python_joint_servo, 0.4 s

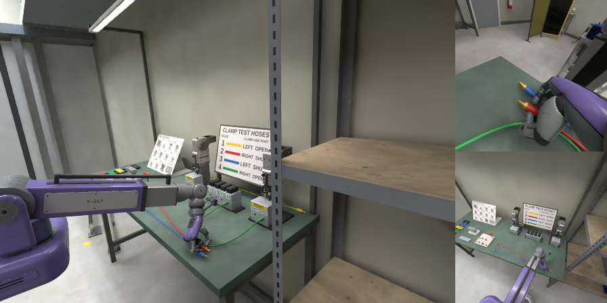R joints 0 76 100 -28 -97 168, 569 -118 -3, 27 -30 -92, -91 -38 -14, 5, tips 18 30 104, 18 64 104, 6 36 86, -9 31 79, -18 32 71. Torso joints 683. Base. Camera 223 -861 586, 53 82 -24, 83 -55 -6
arm.servo_j([0.005, 1.324, 0.100, -0.496, -1.696, 2.929])
arm.gripper.move(0.005)
arm.move_thumb(0.018, 0.030, 0.104)
arm.move_index(0.018, 0.064, 0.104)
arm.move_middle(0.006, 0.036, 0.086)
arm.move_ring(-0.009, 0.031, 0.079)
arm.move_little(-0.018, 0.032, 0.071)
torso.move(0.683)
base.move(0.000, 0.000, 0.000)

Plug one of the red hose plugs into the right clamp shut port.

arm.servo_j([0.007, 1.321, 0.102, -0.492, -1.695, 2.926])
arm.gripper.move(0.000)
arm.move_thumb(0.018, 0.036, 0.104)
arm.move_index(0.019, 0.058, 0.104)
arm.move_middle(0.006, 0.036, 0.087)
arm.move_ring(-0.009, 0.031, 0.078)
